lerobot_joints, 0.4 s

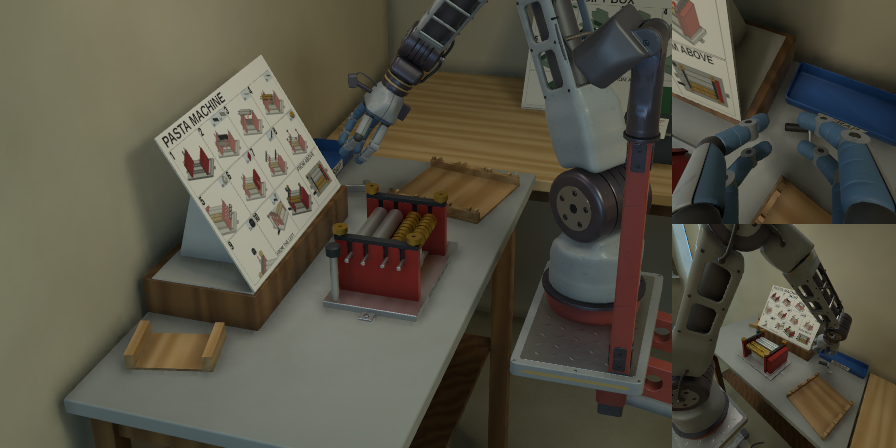R joints 35 19 116 54 37 -12, 830 -217 124, 53 22 -82, 41 -91 2, 30, tips 18 -23 147, 18 23 146, -18 23 146, -18 -23 147. Torso joints 302. Base. Camera 144 1614 976, 33 -82 -46, -94 -35 -5
{"j1.pos": 35.3, "j2.pos": 19.4, "j3.pos": 116.0, "j4.pos": 53.8, "j5.pos": 37.1, "j6.pos": -11.6, "grip.pos": 24, "thumb_x.pos": 18.4, "thumb_y.pos": -23.3, "thumb_z.pos": 146.7, "index_x.pos": 18.4, "index_y.pos": 23.0, "index_z.pos": 146.5, "middle_x.pos": -18.4, "middle_y.pos": 23.5, "middle_z.pos": 146.4, "ring_x.pos": -18.4, "ring_y.pos": -22.9, "ring_z.pos": 146.6, "t1.pos": 301.8, "forward.pos": 0.0, "left.pos": 0.0, "turn_left.pos": 0.0}

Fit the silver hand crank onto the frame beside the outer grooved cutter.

{"j1.pos": 37.2, "j2.pos": 27.2, "j3.pos": 114.3, "j4.pos": 64.9, "j5.pos": 30.4, "j6.pos": -17.6, "grip.pos": 24, "thumb_x.pos": 18.3, "thumb_y.pos": -23.4, "thumb_z.pos": 146.7, "index_x.pos": 18.4, "index_y.pos": 23.1, "index_z.pos": 147.0, "middle_x.pos": -18.4, "middle_y.pos": 24.2, "middle_z.pos": 146.8, "ring_x.pos": -18.4, "ring_y.pos": -22.8, "ring_z.pos": 146.7, "t1.pos": 301.8, "forward.pos": 0.1, "left.pos": 0.1, "turn_left.pos": 0.0}
